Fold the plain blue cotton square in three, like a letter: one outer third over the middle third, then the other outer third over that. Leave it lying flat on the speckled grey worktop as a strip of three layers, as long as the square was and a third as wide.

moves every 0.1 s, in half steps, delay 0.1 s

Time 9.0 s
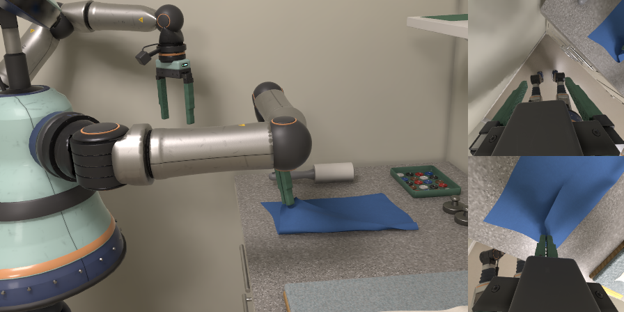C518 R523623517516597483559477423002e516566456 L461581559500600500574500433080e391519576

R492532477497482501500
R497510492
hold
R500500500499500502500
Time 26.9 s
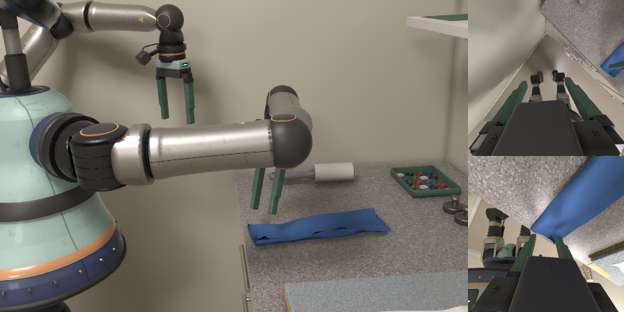C518 R509620508478592466573492432041e516563456 L461581559500600500574500433080e391520576

R499504506484442517500e488462564
R501504507485442515500e483462565
R501504507485446515500e481466559
R502504505492466509500
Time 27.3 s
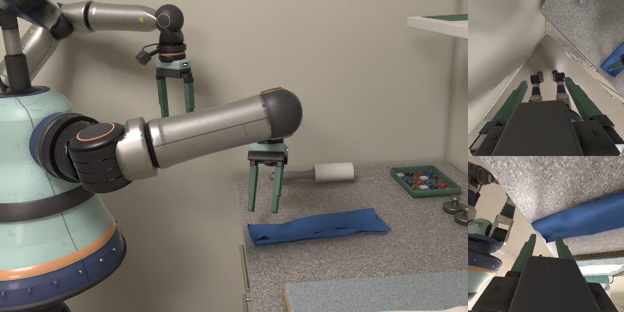C518 R509621509487584447596497471041e514555470 L461580559500600500574500433080e391520576

R501502503498488504500
R501500498500498500500
hold
R501494498503502499511
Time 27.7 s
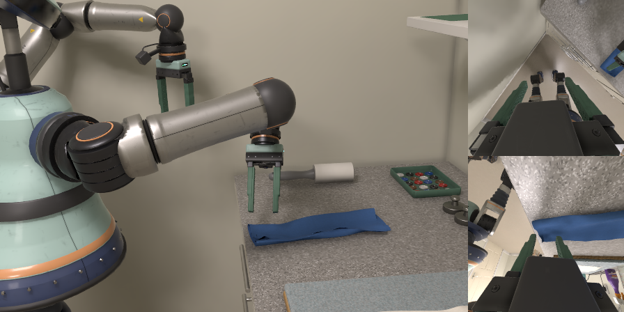C518 R509621510492581442599500486041e512553475 L461580559500600500574500433080e391519576

R504466484512504498500
R509436469521506496523e506460424
R514428452524506495500
R519438441524506495535
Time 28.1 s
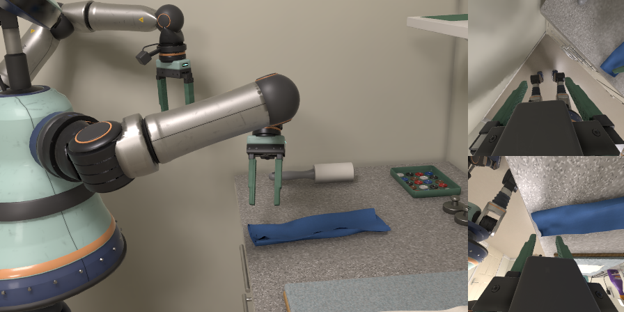C518 R510614506492586449599500484041e513549466 L461581559500600500574500433080e391519576

R525452432524508495500
R527462422524508495533
R528472419524506495500
R531478417524506495500
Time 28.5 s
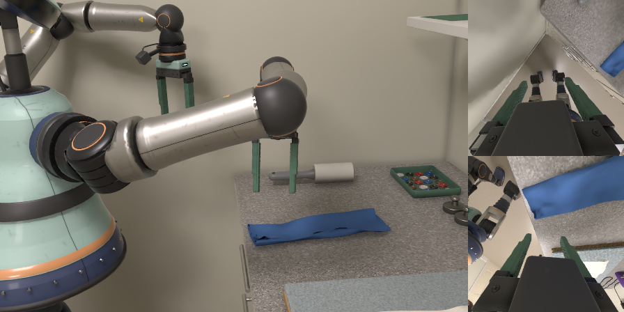C518 R515602492494594467598499478066e512548440 L461580559500600500574500433080e391519576

R533484418524508495500
R529492426521508496500
R519496451514504497500
hold
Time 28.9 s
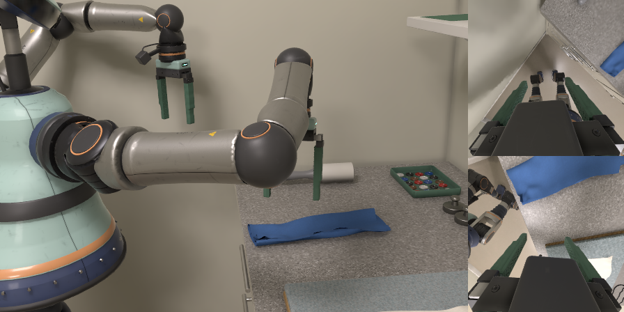C518 R522599474496599485596500473080e505559416 L461580559500600500574500433080e391519576

hold
hold
hold
hold
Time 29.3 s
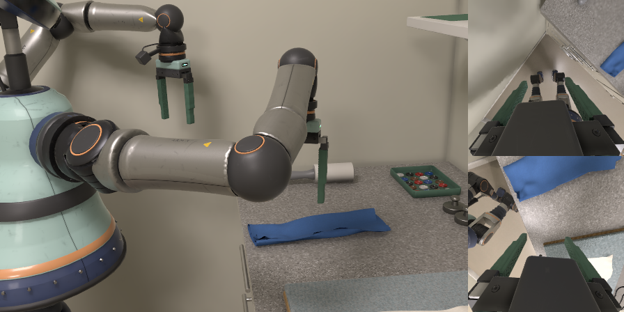C518 R523598472496599488596500473080e504561414 L461581559500600500574500433080e391519576

R500500500
hold
hold
hold
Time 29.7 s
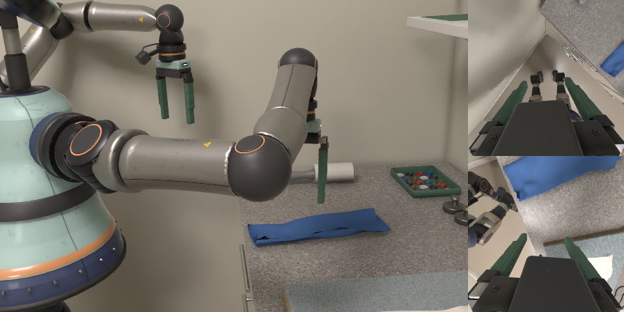C518 R523598472496599487596500473080e504561414 L461580559500600500574500433080e391519576

hold
hold
hold
hold
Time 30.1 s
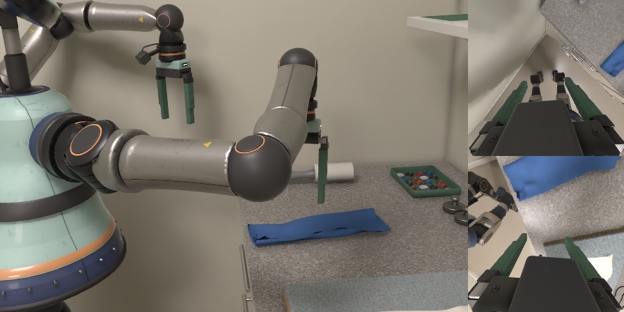C518 R523598472496599487596500473080e504561414 L461580559500600500574500433080e391519576

done
